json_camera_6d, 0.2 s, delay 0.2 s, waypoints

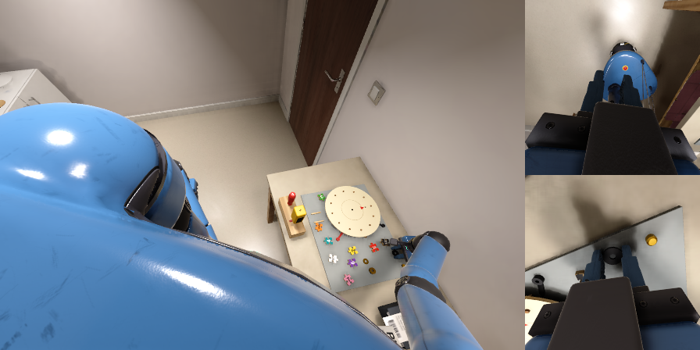R 611 354 860, 0 52 85, -4 85 -52, 28. L -303 100 810, 0 52 85, 99 -13 8, 26. Base. Camera 938, 0 -52 -85
{"right": {"position": [0.611, 0.354, 0.860], "rotation": [0.999, 0.034, -0.018, -0.039, 0.854, -0.520], "gripper": 0.028}, "left": {"position": [-0.303, 0.100, 0.810], "rotation": [-0.155, -0.844, 0.514, 0.988, -0.132, 0.081], "gripper": 0.026}, "base": [0.000, 0.000, 0.000]}

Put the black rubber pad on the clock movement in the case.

{"right": {"position": [0.611, 0.349, 0.851], "rotation": [0.999, 0.034, -0.019, -0.039, 0.853, -0.520], "gripper": 0.025}, "left": {"position": [-0.303, 0.100, 0.811], "rotation": [-0.148, -0.843, 0.518, 0.989, -0.127, 0.075], "gripper": 0.026}, "base": [0.000, 0.000, 0.000]}
